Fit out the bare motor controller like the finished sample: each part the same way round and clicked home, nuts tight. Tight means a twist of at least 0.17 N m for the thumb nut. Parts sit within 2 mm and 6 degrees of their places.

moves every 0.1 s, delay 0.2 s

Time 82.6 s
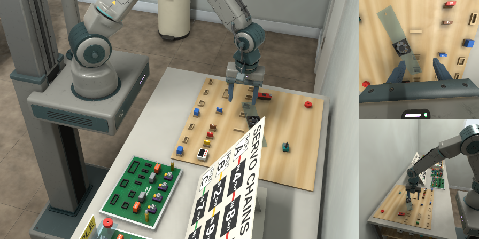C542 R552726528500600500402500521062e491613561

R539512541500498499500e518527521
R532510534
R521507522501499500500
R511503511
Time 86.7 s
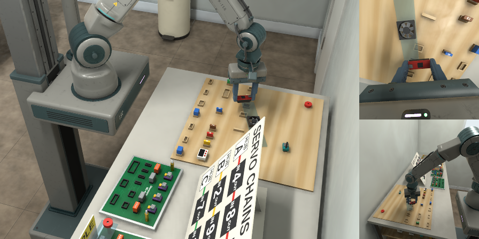C542 R550731531500600500401500486048e491613560

R447500459500481501500
R448500459499481501500
R448500458499480500500
R447500459500480500500
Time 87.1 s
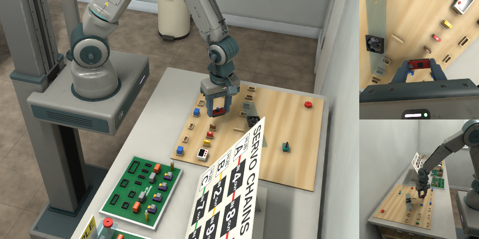C542 R528731514500600501409500459048e482605548

R447500459500480501500
R447500459500480501500
R448500459500480501500
R448500459499480500500
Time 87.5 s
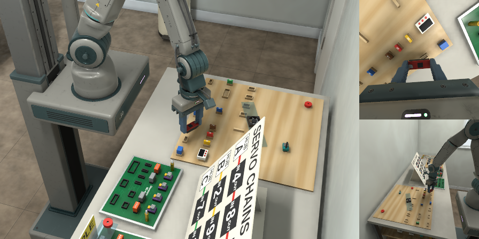C542 R506730497500600501424500435048e472600535

R448500459499480500500
R448501460500480501500
R453506464500482501500
R461510470499485501500
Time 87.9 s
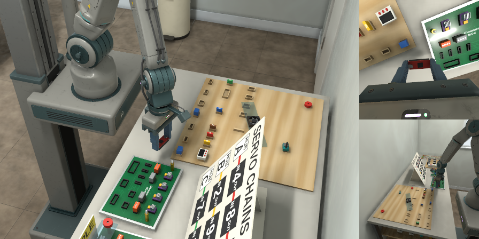C542 R485730480500600500446500416048e463598523

R475511480499490500500
R487508489500495500500
R495505496
hold
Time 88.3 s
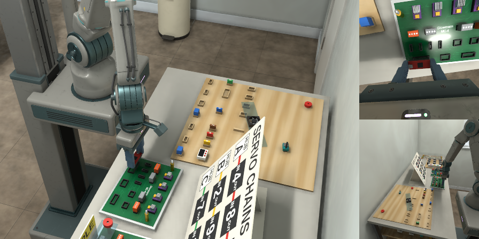C542 R470733469500600500464500407048e459600513

hold
hold
R501500501
R502501503
R502504502
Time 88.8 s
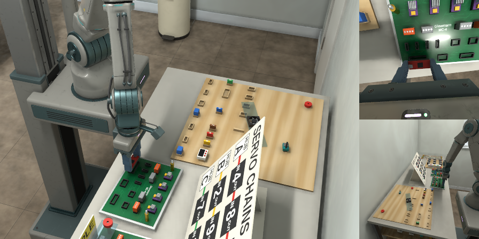C542 R468735467500600500466500406048e459601511

R501507501
R500506501
R499504502
R501503501
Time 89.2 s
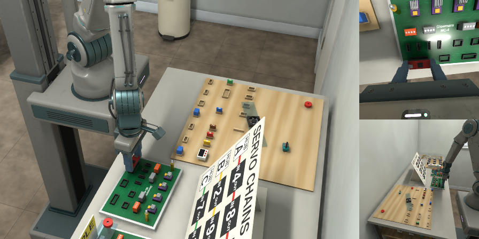C542 R468737468500600500466500406048e460601510

R502502500
R502502498
R501502497
R500502497
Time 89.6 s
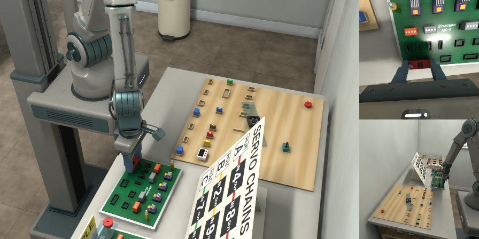C542 R468737468500600500466500406048e460602509

R499503498
R500505499
R500508499499500500500
R501511499
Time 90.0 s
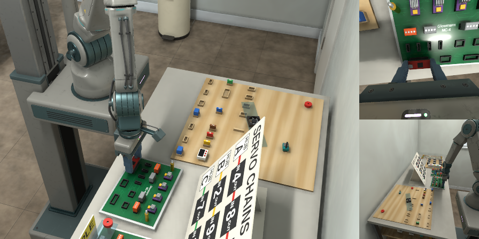C542 R468738468500600501466501406048e460602509

R501512499
R501510499
hold
hold
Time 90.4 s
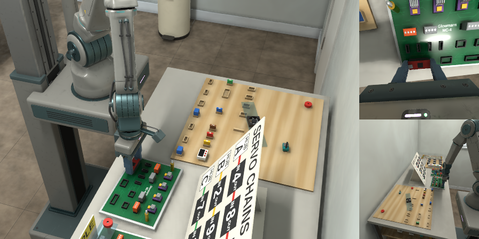C542 R468739468500600500466500406048e461602508

hold
R500502500
R500497500501500500510
R500496500501500500506
hold
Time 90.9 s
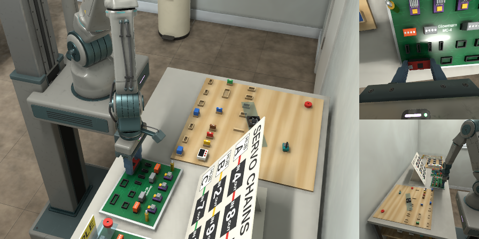C542 R468739468500600500466500406048e461602508

hold
R501500499
hold
hold
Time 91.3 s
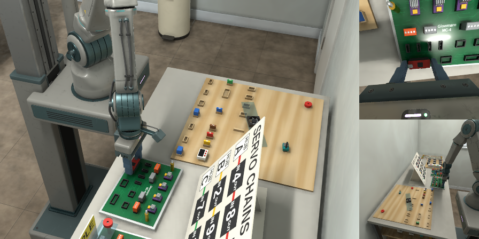C542 R468738468500600500466500406054e460602508

hold
R500495500
R500488501
R503477502
R508470504
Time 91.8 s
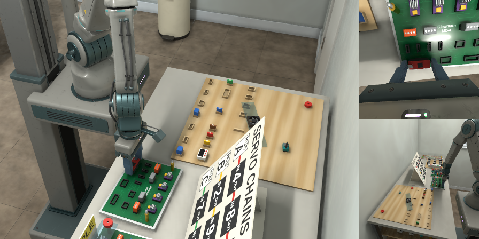C542 R468738468500600501466500406054e460602509

R521474509500499500500
R534484516500499500467
R546494521500499500500e514499517
R552498524500498500500e520502515
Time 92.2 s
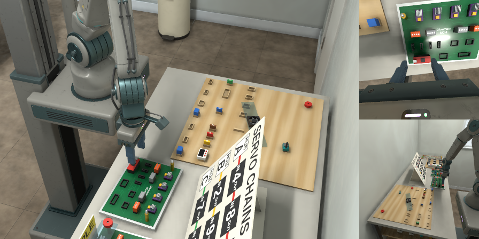C542 R472727469500600500467500406054e456597518

R555500525
R555501526
R555502526500499499500
R553505525500498499500
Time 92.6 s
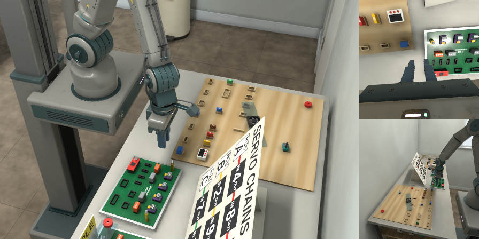C542 R492726479499600500469500405021e463598525

R548511522
R541516519
R527515513500499500500
R514510507
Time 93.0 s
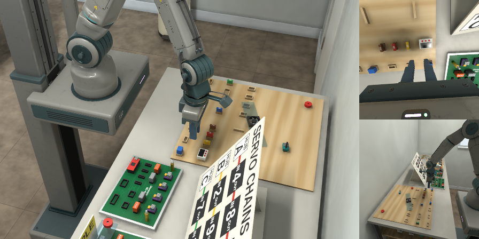C542 R514728489500600500470500405021e474601528

hold
R501501500
hold
hold
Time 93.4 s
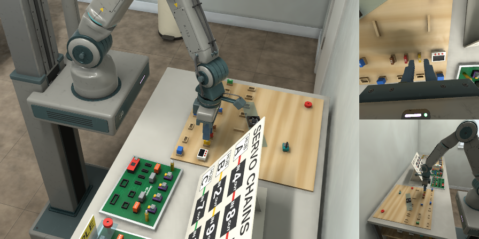C542 R521733493499600500471500404021e481605529

R500504499
R500508499
R500513499
R499515499
R499514499
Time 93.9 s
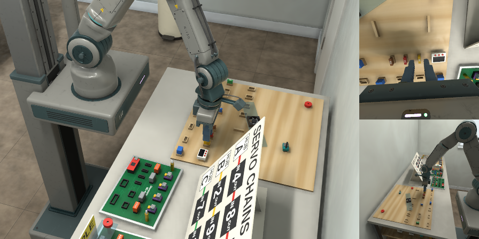C542 R522734492500600500471500404021e481606528

R499510500
R500506500
hold
R500500500
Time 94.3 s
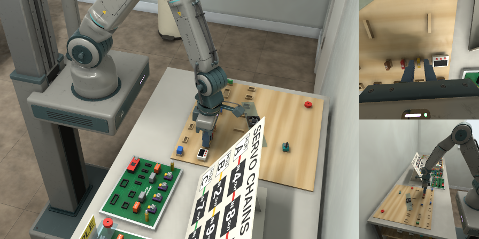C542 R521739492500600500471500404021e485608526

R500499500500500500479
hold
R500500500
hold
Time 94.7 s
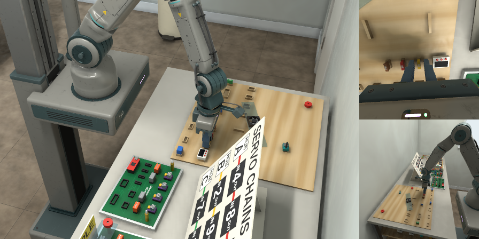C542 R521740492500600500471500404016e485609526

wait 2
R500495500
R499488500
R496478498
R491472495
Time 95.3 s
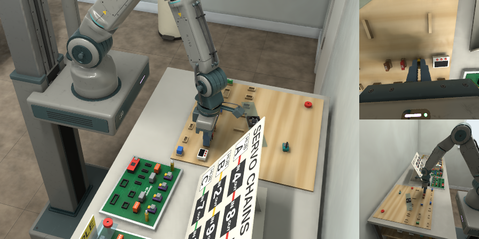C542 R521740492500600500471500404005e485608526

R479476489500501500500
R465485482
R454494475501502500500
R447498472
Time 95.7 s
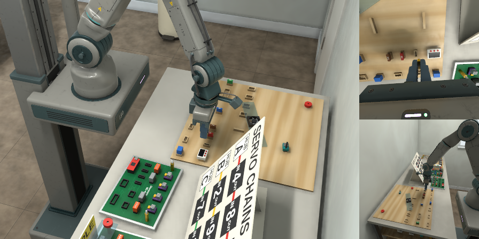C542 R517730490500600500471500404005e477603528

R444501471500502500500
R445503472499502501500
R450510474
R458515478500501501500
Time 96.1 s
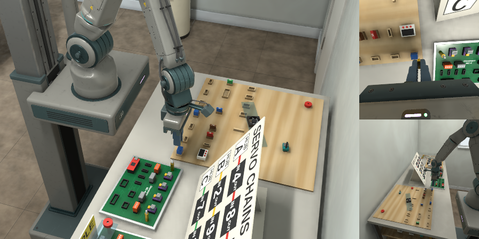C542 R497728479500600501469501405005e466599523

R472514485
R485510493
R495505498
hold
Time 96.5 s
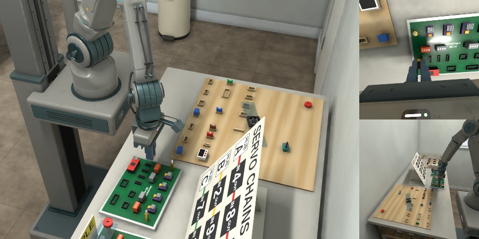C542 R479733470500600501467500406005e463600514

hold
hold
R501504500
R501508501
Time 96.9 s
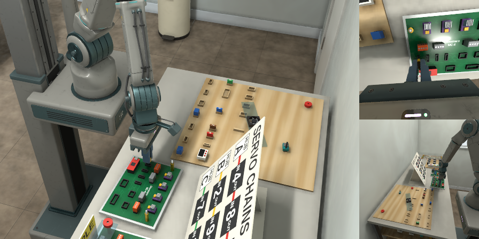C542 R478734470499600500467500406005e463601513

R500508501
R499504502
R500502501
R502502500
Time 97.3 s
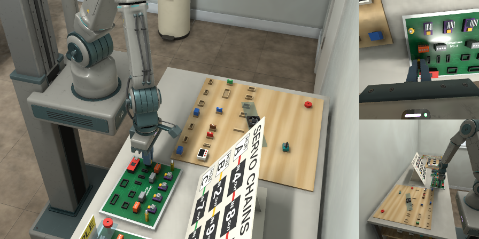C542 R478737470499600500467500406005e464602512

R502502499
R501502498
R499502499
R498503499
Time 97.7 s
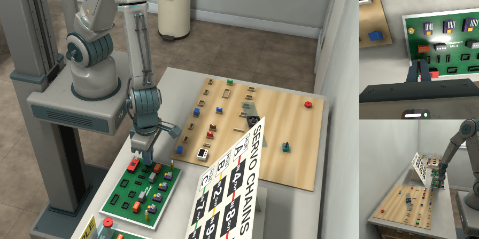C542 R478737470499600500467500406005e465602511

R499506500
R500509500
R501511500
R501512500e508506494
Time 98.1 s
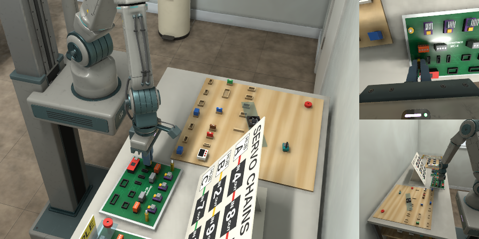C542 R478737470500600500467500406005e464602511

R500510500e507506495
hold
R500508500
hold
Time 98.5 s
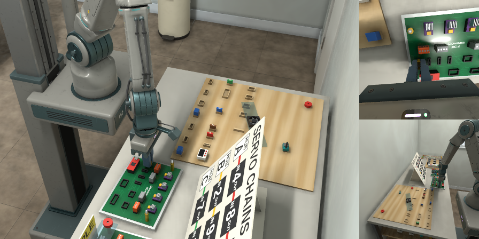C542 R478739470500600500467500406006e466603510

R500506500
R500502500
R500498500500500500510
R500498500500500500507
R500498500
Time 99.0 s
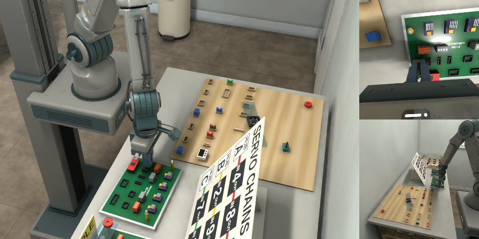C542 R478739470500600500467500406005e466603510

hold
hold
hold
R500494500
R500489500
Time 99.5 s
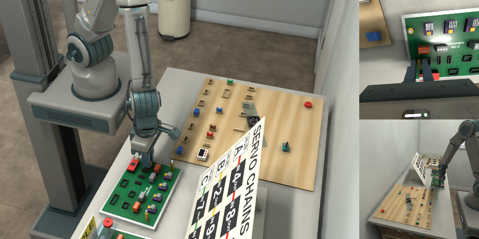C542 R478739470500600500467500406012e466603511

R503485502
R508485505
R519490512
R529496520500500500508
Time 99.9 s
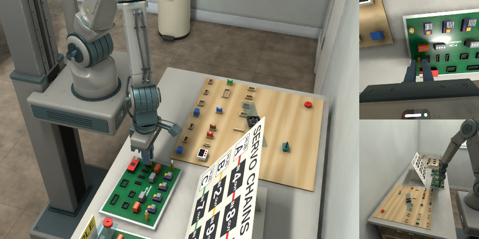C542 R479735470500600500467500406012e464601514

R539500527500499500500
R545501531500498500500
R547501533
R547500533
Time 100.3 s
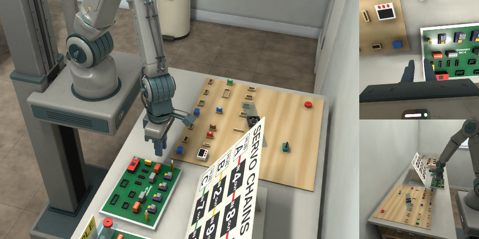C542 R487732476500600500467500406021e466600520

R547500532501499499500
R546500531501498499500
R542500528
R535500525500499500500
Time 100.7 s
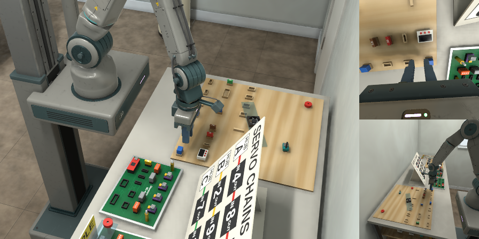C542 R509732491500600500469500405020e474602528

R523501516
R512501508
hold
R501500501
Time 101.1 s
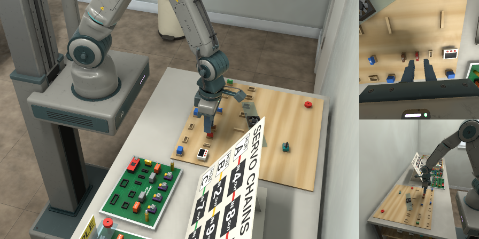C542 R523732501499600500471500404020e480604533

hold
hold
R500504499
R499508499
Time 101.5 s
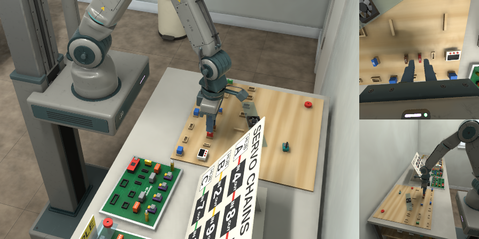C542 R524733502500600500471500404020e481605533

R499513499
R500515499
R500514499
R500510499
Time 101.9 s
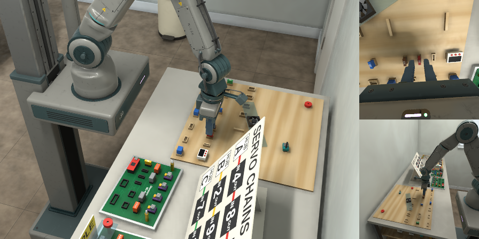C542 R524736501500600500471500404020e482606532

R499505500
hold
hold
R500500500500500500479
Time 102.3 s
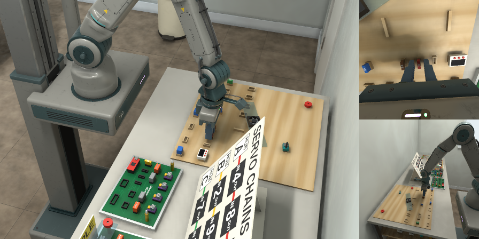C542 R524740501500600500471500404020e485608531

hold
hold
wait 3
R500495500
R500488500
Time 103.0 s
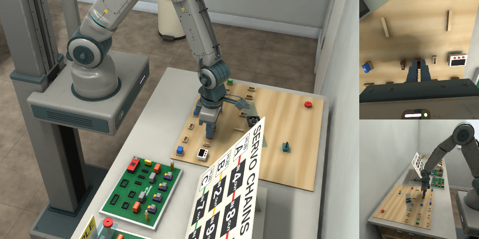C542 R524740501500600500471500404005e485608531

R497476498
R491468493e477484509
R478468483
R465474474500501500500
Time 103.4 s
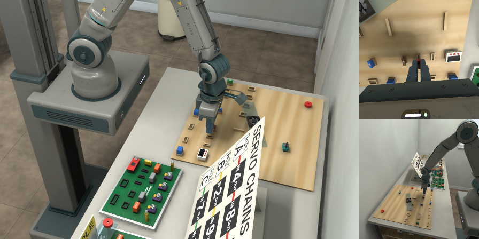C542 R523733501500600500471500404005e482606532

R454485464
R448495460500502500500
R446500458
R445502458500502501500
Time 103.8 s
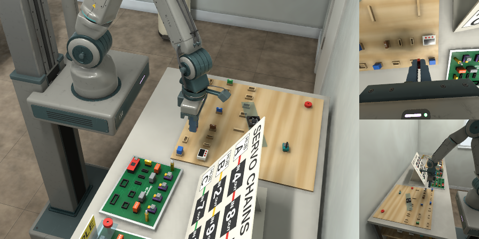C542 R508724489500600500470500405005e470599531

R446507459
R450514461
R460520469499501501500
R472522479
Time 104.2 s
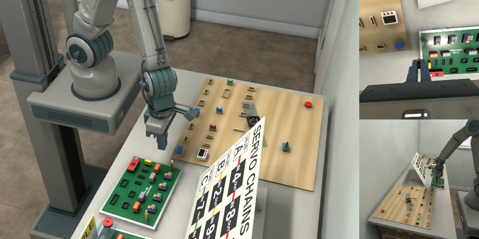C542 R486726472500600501468501405005e463598522

R485517489
R495510496
hold
hold
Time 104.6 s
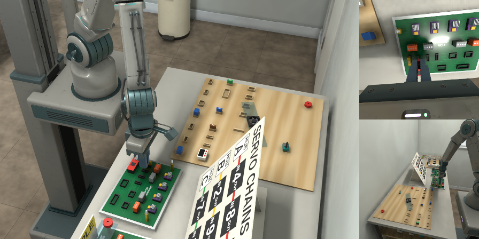C542 R476734464499600500467500406005e464602512

R500500500
hold
R500501500
R500504500
R500508501
R500507502
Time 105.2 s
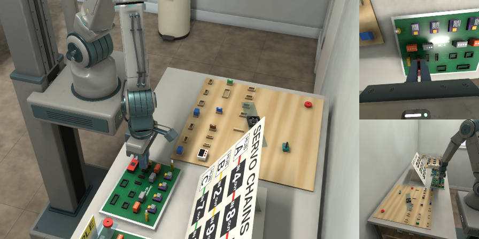C542 R476734464499600500467500406005e464602511

R500504502
R501502501
R502502500
R502502499
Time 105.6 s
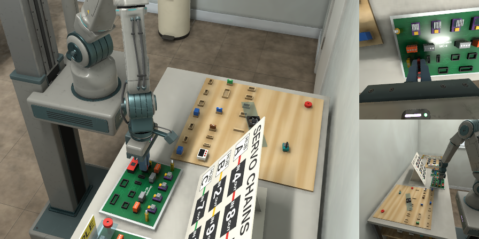C542 R476737464500600500467500406005e465603509

R501502498
R499502499
R498503499
R499506500
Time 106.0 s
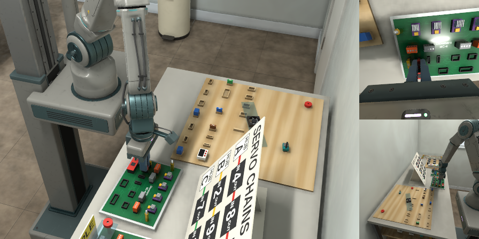C542 R476737464499600500467500406005e466603509

R500509500
R500511500
R500512500
R500510500
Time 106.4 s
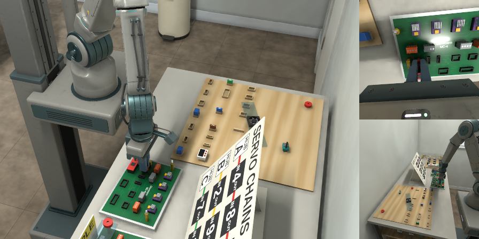C542 R476738464500600500467500406005e465604508

hold
hold
R500503500
R500498500501500500510
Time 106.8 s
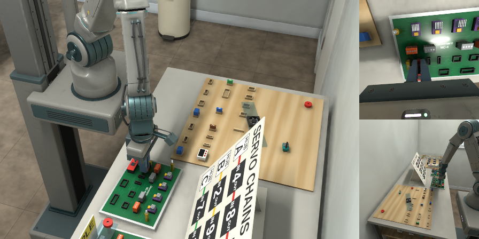C542 R476739464500600500467500406005e466604508

R500497500501500500507
R500497500
hold
hold
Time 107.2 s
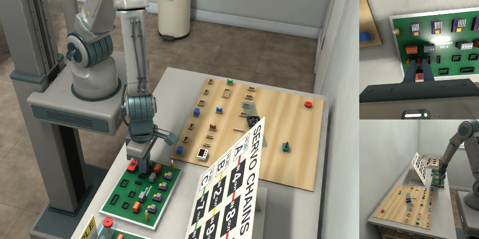C542 R476738464500600501467501406014e465604508

hold
R500494500
R500488501
R503484503
R508484508500500500508
